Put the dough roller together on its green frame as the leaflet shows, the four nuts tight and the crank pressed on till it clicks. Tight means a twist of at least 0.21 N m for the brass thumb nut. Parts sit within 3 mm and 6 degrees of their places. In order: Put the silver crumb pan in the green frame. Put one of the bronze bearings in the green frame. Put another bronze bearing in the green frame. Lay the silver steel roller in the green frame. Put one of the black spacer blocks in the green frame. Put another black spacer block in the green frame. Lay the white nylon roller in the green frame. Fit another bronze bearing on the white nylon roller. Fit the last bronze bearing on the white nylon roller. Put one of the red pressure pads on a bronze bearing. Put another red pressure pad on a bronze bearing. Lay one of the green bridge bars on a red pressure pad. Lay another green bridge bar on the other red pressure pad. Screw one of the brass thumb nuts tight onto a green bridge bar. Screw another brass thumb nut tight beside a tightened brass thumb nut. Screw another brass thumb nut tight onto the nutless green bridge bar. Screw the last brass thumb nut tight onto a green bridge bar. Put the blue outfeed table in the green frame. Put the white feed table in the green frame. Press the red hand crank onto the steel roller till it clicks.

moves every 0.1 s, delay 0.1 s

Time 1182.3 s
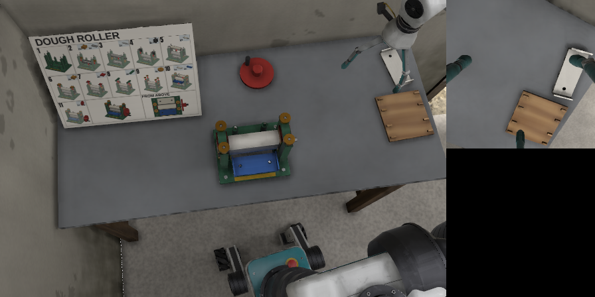C571 R617765406498600501599502512168t500409699i579545700m421545700e672683335

R542530527500484498500
R527528517
R514524509501495499500
R504515502501498499500
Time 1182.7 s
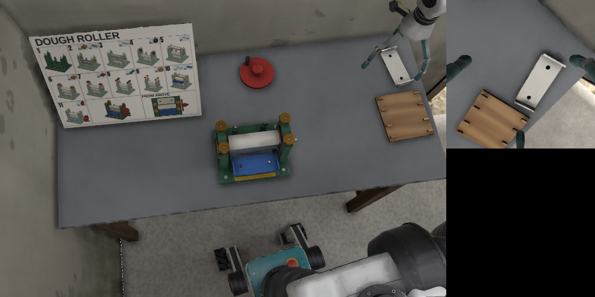C571 R631776415499600500596501528168t500409699i579545700m421545700e670687336

hold
hold
hold
hold
